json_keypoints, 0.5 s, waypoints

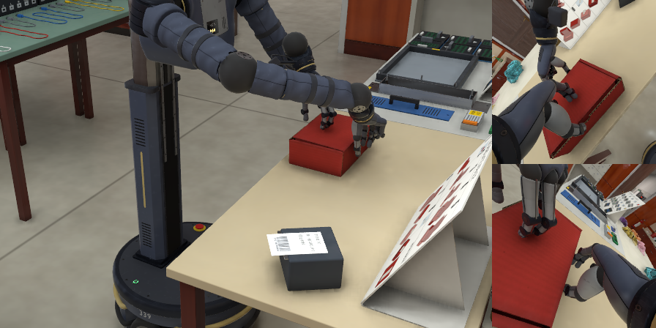R 589 12 854, 0 7 -100, 2 100 7, 44, tips 15 17 124, 24 76 126, 7 77 125, -10 40 66, -22 39 59. L 436 31 892, 1 0 -100, -95 30 -2, 56, tips 15 -12 125, 24 -83 125, 7 -83 125, -9 -40 65, -21 -39 59. Base. Camera 1098 -1535 1624, -44 77 -46, 87 50 1
{"right": {"points": [588.6, 3.9, 973.9, 588.4, -20.0, 852.0, 590.0, 43.9, 856.3], "thumb": [14.9, 17.5, 124.1], "index": [24.1, 76.2, 125.6], "middle": [6.6, 76.9, 125.4], "ring": [-9.9, 40.4, 66.0], "little": [-21.6, 38.9, 59.4]}, "left": {"points": [434.5, 31.2, 1011.6, 400.0, 42.3, 891.0, 472.6, 19.2, 892.2], "thumb": [14.8, -11.7, 124.6], "index": [23.9, -82.8, 125.4], "middle": [6.7, -83.1, 125.3], "ring": [-9.5, -40.1, 65.0], "little": [-21.4, -39.2, 58.6]}, "base": [0.0, 0.0, 0.000]}

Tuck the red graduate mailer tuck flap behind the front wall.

{"right": {"points": [588.6, 3.9, 973.9, 588.3, -20.0, 852.0, 589.9, 44.1, 856.4], "thumb": [14.7, 17.3, 124.1], "middle": [7.4, 77.2, 125.7], "ring": [-9.9, 40.6, 65.8], "little": [-21.2, 39.3, 59.2]}, "left": {"points": [439.7, 29.3, 1003.5, 399.0, 41.9, 885.0, 471.4, 19.0, 882.1], "thumb": [14.8, -10.8, 124.6], "index": [23.9, -81.8, 125.4], "middle": [7.1, -82.2, 125.3], "ring": [-9.5, -39.9, 65.9], "little": [-21.2, -39.2, 59.3]}, "base": [0.0, -0.1, 0.000]}
